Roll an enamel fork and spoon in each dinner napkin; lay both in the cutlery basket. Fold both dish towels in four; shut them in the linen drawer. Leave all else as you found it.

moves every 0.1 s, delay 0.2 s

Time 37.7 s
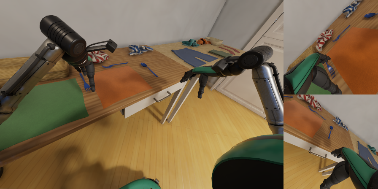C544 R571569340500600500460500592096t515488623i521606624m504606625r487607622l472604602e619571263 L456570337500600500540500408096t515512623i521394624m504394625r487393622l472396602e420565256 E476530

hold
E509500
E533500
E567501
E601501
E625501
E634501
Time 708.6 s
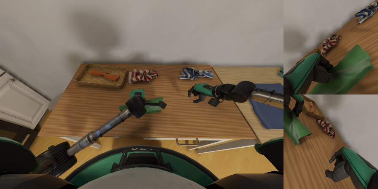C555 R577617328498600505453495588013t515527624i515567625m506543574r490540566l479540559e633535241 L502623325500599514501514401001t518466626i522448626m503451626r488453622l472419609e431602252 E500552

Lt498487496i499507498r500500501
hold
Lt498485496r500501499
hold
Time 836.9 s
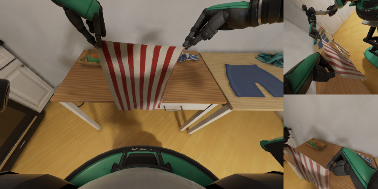C555 R539540330442581500487491599000t507544624i518545623m506544564r490543557l478542551e627549260 L469540329500599517400500502000t514462626i517449625m507455563r490457556l478459551e401551286 E500552

R501496522500504499500 L500497522501500500500
R500498522501504500500 L500499522
R500502522501504500500 L500501523
R501507523t508508498 L500506524
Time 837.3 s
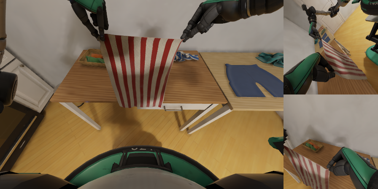C555 R539539340442582502492492599000t507544624i518545623m506544564r490543557l478542551e622551268 L468540339500599516400500502000t514462626i517449625m507455563r490457556l478459551e405549290 E500552

R501510523t508507498 L501509525501500500500
R500513523500501500500 L500513524502500500500
R500515523500502500500 L499514523
R500516523 L498515522
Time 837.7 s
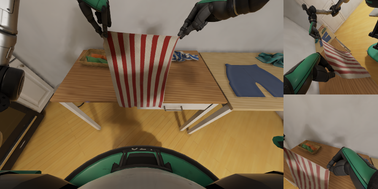C555 R539542349442582504495491600000t507544624i518545623m506544564r490543557l478542551e619554273 L469542349500599517400500503000t514462626i517449625m507455563r490457556l478459551e409548293 E500552

R500516524t508509497i501493497m500501499 L499515522502500500500
R500516524501501500500t508511497i501492496r500500499 L500515523
R500517524t509513496i502490495 L500515524
R501516524500502500500t509514495i502489494 L501515525501500500500
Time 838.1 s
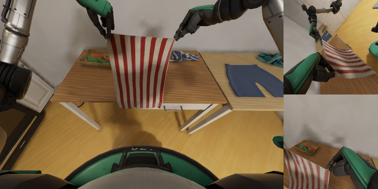C555 R539548359443582505497492600000t508543623i518544623m506545564r490543557l478542551e615556277 L468548358500598519400500503000t514462626i517449625m507455563r490457556l478459551e412548295 E500552

R502514522t509516495i503487494 L501515523502500500500
R501509514t509516494i503486493 L501510514
hold
Rt509511497i502492496
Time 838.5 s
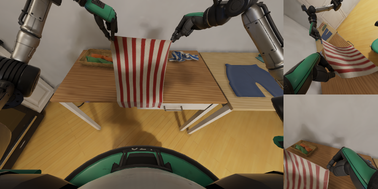C555 R539555369443582506498492600000t508544623i518544623m506545563r490543556l478542551e611559281 L468555368500598520400500503000t514462626i517449625m507455563r490457556l478459551e416548297 E500552

Rt508506499i501497499
hold
R500500501 L499501501
R499506501e497510502 L500507503e504509502
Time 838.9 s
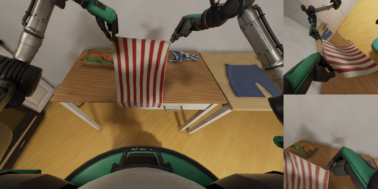C555 R539556371443582506499492600000t507545623i518543623m506545563r490543556l478542551e610559281 L468555370500598521400499503000t514462626i517449625m507455563r490457556l478459551e417548298 E500552

R499515501m500499501e494524504 L500515502e507522505
R500524501e493535504 L500525501499500500500e508534506
R500527501e493537504 L499527501e506536505
R500526501e494535503 L500526501e505534504
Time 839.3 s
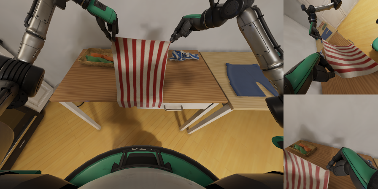C555 R539556370443582506499491600000t508545623i519542623m506545563r490543556l478542551e609561281 L469556370500598521400500503000t514462626i517449625m507455563r490457556l478459551e418550298 E500552

R500521499e495532504 L500521499e504530504
R500512498e496527507 L500512498e503525506
R500503498e496518507 Le503515506
Re497508504 L500498499
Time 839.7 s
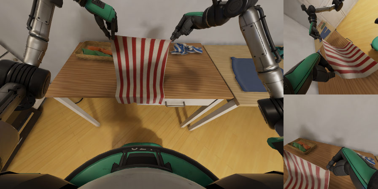C557 R539557367443582506499492600000t508545623i519542623m506544564r490543556l478542551e607566279 L468557367500598520400500503000t514462626i517449625m507455563r490457556l478459551e420554296 E500552

hold
hold
hold
hold
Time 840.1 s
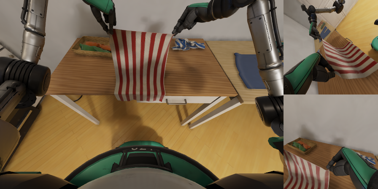C558 R539554365443582506499491600000t508545623i519542623m506544564r490543556l478542551e605566279 L468553365500598520400500503000t514462626i517449625m507455563r490457556l478459551e421553296 E500552

hold
hold
hold
hold
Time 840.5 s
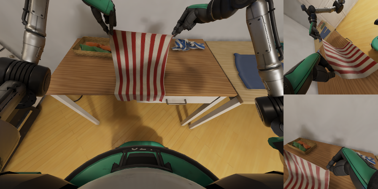C558 R539554365443582506499492600000t508545623i519542623m506544564r490543556l478542551e605566279 L468554365500598520400500503000t514462626i517449625m507455563r490457556l478459551e421554296 E500552

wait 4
R500498508501500500500 L500499508502500500500
R500497516502500500500 L499497516503500500500
R500496521502500500500 L499496520503500500500
R501497522502500500500t508507498i500496498 L500496521503499500500
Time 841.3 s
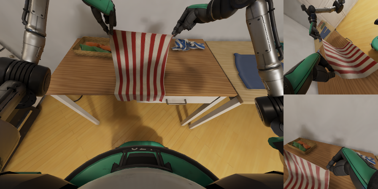C558 R539554366443582507499491600000t508545623i519542623m506544564r490543556l478542551e605566280 L468554366500598521400500503000t514462626i517449625m507455563r490457556l478459551e421553297 E500552

R501496521502500500500t508509497i500494497m500501499 L500497521504499501500
R501496520502500500500t508511497i501493497 L499497520504500501500
R501496520502500500500t508512496i501491496 L499497519504500500500
R501496520502501500500t509514495i502489495 L500497520504500500500
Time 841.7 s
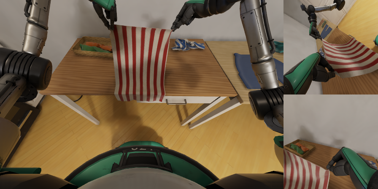C558 R539552375443581508498489599000t508545623i518542622m506545564r490543556l478542551e601564285 L468552374500597525400499502000t514462626i517449625m507455563r490457556l478459551e425548299 E500552

R501500519503501500500t509515494i502488493 L500500520504500500500
R501502519504501500500i502488494 L500502520504500500500
R501505519504500500500 L500504519505499500500
R502504519503500500500 L500504519505499500500
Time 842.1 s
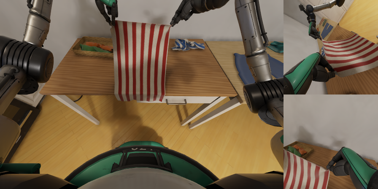C558 R539551384443581511499486599000t508545623i519542622m506545563r490543556l478542551e597562289 L468551383500596530400499503000t514462626i517449625m507455563r490457556l478459551e429543301 E500552

R501504519503500500500 L499504519505500500500
R501502518504501500500 L499503518504500500500
R501501511 L499502512503500500500
R501500504
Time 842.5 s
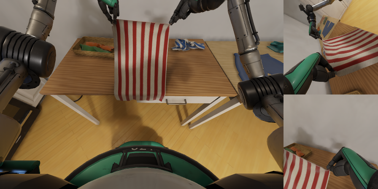C558 R539553392442581514498482598000t507546622i518541622m506545563r490543556l478542551e593561292 L468553391500594535400499502000t514462626i517449625m507455563r490457556l478459551e433539303 E500552

hold
R501499499500500500500
R501499500
hold
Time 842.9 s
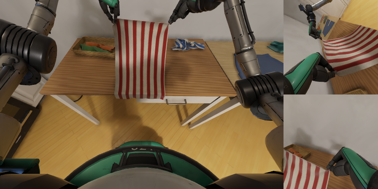C558 R539554395443580516499479598000t507546622i518541622m506545563r490543556l478542551e592561292 L468554394499593537400499502000t514462626i517449626m507455563r490457556l478459551e435536304 E500552

hold
hold
hold
hold
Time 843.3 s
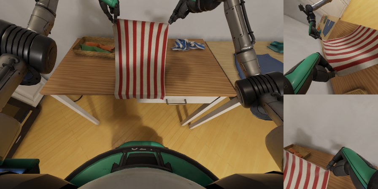C558 R539554395443580516499479598000t507546622i518541622m506545563r490543556l478542551e592561293 L468554394499593538400499502000t514462626i517449626m507455563r490457556l478459551e435537303 E500552

hold
hold
hold
hold
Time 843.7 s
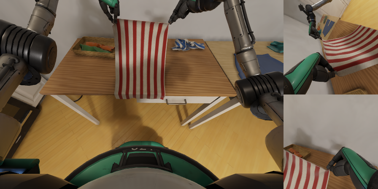C558 R539554395443580516499479598000t507546622i518541622m506545563r490543556l478542551e592561293 L468554394499593538400499502000t514462626i517449626m507455563r490457556l478459551e435537304 E500552

hold
hold
hold
hold
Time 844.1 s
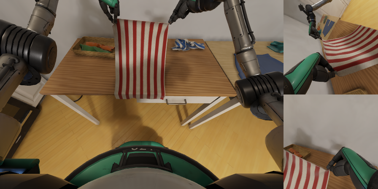C558 R539554395443580516499479598000t507546622i518541622m506545563r490543556l478542551e592561293 L468554394499593538400499502000t514462626i517449626m507455563r490457556l478459551e435537304 E500552

hold
hold
R501496503501500500500 L499497503501500500500
R501492507 L499494506502500500500
R501490510502500500500 L500493507502500500500
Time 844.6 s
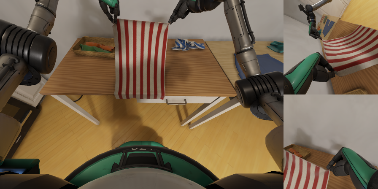C558 R539554395443580516499479598000t507546622i518541622m506545563r490543556l478542551e592561293 L468554394499593538400499502000t514462626i517449626m507455563r490457556l478459551e435537304 E500552

R501491510 L500494507502500500500
R501491510502500500500 L499493507503499500500
R501491509 L499493507503499500500
R500494506 L499495504502500500500
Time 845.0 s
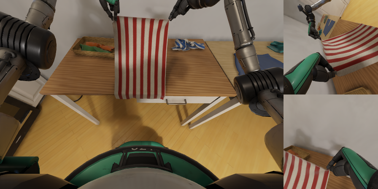C558 R539551398442580518499477597000t507546622i518541622m506545563r490543556l478542551e590559295 L468552397500592540400498502000t514462626i517449626m507455563r490457556l478459551e437532304 E500552

hold
R501499500501500500500 L499499500
hold
hold
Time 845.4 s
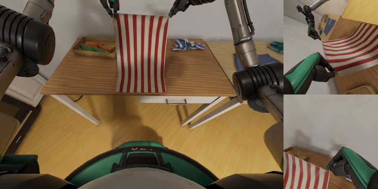C558 R539549401442580519499476597000t507546622i518541622m506545563r490543556l478542551e588556297 L468550399499591542400498502000t514462626i517449626m507455563r490457556l478459551e439530304 E500552

hold
hold
hold
hold
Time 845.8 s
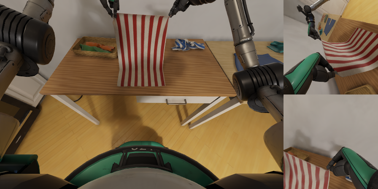C558 R539549401442579519499476597000t507546622i518541622m506545563r490543556l478542551e588557296 L468550399499591542400498502000t514462626i517449626m507455563r490457556l478459551e439529304 E500552

hold
hold
hold
hold
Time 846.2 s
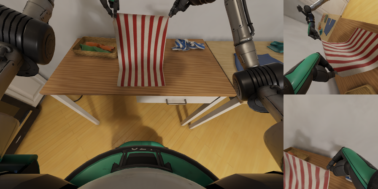C558 R539549401442579519499476597000t507546622i518541622m506545563r490543556l478542551e588557296 L468550399499591542400498502000t514462626i517449626m507455563r490457556l478459551e439529304 E500552

hold
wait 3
R501486488 L500487489499500500500
R501474477 L500476478
R502466470 L499470471498500500500
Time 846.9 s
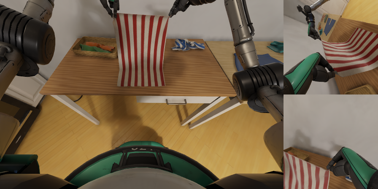C558 R539549401442579519499476597000t507546622i518541622m506545563r490543556l478542551e588557296 L468550399499591542400498502000t514462626i517449626m507455563r490457556l478459551e439529304 E500552

R501467469 L499472470
R501468470 L499472472497500500500
R501470471 L499472473
R501471470 L500472473497500500500
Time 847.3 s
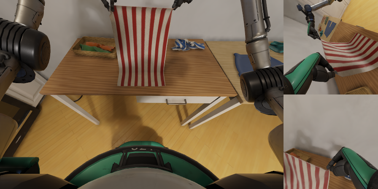C558 R539537391442579520499475597000t507546622i518541622m506545563r490543556l478542551e593556294 L468539390499591541400498502000t514462626i517449626m507455563r490457556l478459551e432534303 E500552

R501472469 L500474471
R501473469e512490495 L500476470
R501475469 L499478470
R501478469 L499480470e486500495
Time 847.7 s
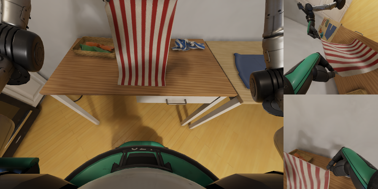C558 R539526379442579520500475597000t507546622i518541622m506545563r490543556l478542551e597554292 L468529378499592538400498502000t514462626i517449626m507455563r490457556l478459551e428534302 E500552

R500480469 L499482470e480496493
R500480470 L499482469e477492491
R500479470 L499482469e480491492
R500480470 L500481468e480488491
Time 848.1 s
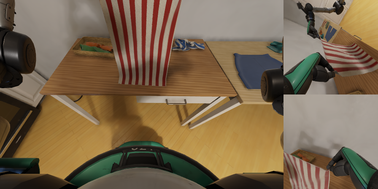C558 R540517367442579520500475597000t507546622i518541622m506545563r490543556l478542551e601551291 L468520367499592539400498502000t514462626i517449626m507455563r490457556l478459551e423534300 E500552

R501481469 L500481469e484490492
R501481469 L500481470e483488490
R500485470 L500485471e485490491
R500488472 L500489472e487494492
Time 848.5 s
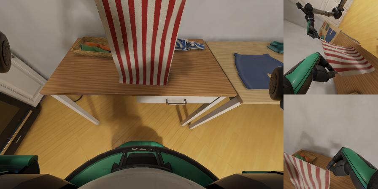C558 R540509355442579520500475597000t507546622i518541622m506545563r490543556l478542551e604548290 L469513354499592539400498502000t514462626i517449626m507455563r490457556l478459551e415530297 E500552

R499492474 L500493473e487496492
R500494476 L500494475e484495489
R500497476 L499496476
R501497476 L499497476
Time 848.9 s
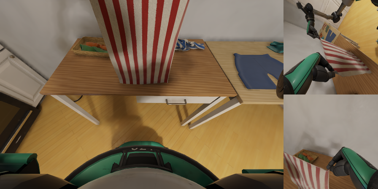C558 R540504344442579520499475597000t507546622i518541622m506545563r490543556l478542551e606546288 L469508343499592538400498502000t514462626i517449626m507455563r490457556l478459551e409527293 E500552

R501497477 L500498476
R501497477 L500497476
R501498477 L499498476499500500500
R500499479 L498500478
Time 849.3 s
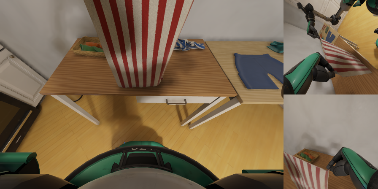C558 R540503335442579520499475597000t507546622i518541622m506545563r490543556l478542551e608545287 L469506334499592538400498502000t514462626i517449626m507455563r490457556l478459551e405526290 E500552

R500500482e509497492 L499502481
R500504487e512496488 L499505486499500500500
R500508491498500500500e512499488 L500507490498500500500
R500512495 L500511494
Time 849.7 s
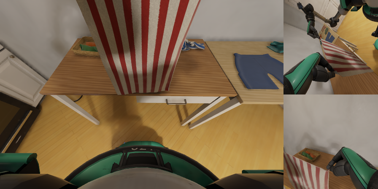C558 R540503326442579520499475597000t507546622i518541622m506545563r490543556l478542551e610545285 L469506325499592538400498502000t514462626i517449626m507455563r490457556l478459551e402527288 E500552

R501513498498499500500 L499513497498500500500
R501514498 L499514499
R501513498 L499514499498500500500
R501511500499500500500 L500513500
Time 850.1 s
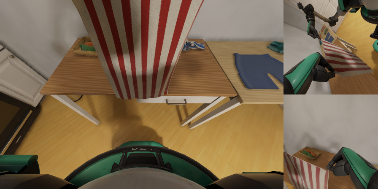C558 R540507323442580518499477597000t507546622i518541622m506545563r490543556l478542551e614546280 L469510322500593536400499502000t514462626i517449626m507455563r490457556l478459551e400530286 E500552

R500510503498500500500 L500511502
R500508507 L500509506499500500500
R500506511499500499500 L499507510
R501504514499500499500 L500505514498500500500
